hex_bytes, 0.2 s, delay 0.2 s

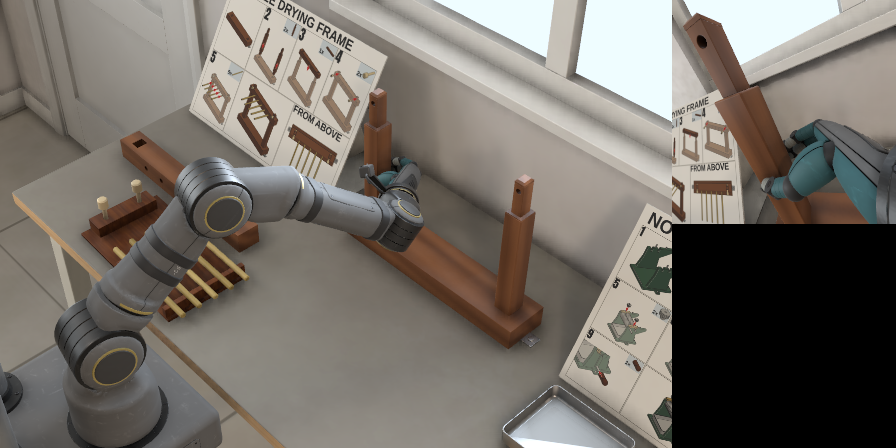R 56 1136 1404, -53 39 75, 81 -3 59, 29, tips 13 15 104, 18 56 106, 4 57 105. Base. Camera 1280, -1 67 75, 100 2 0

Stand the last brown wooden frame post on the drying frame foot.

8278057EC8008008009C88156F183F8098AE82E80986E81D800800800
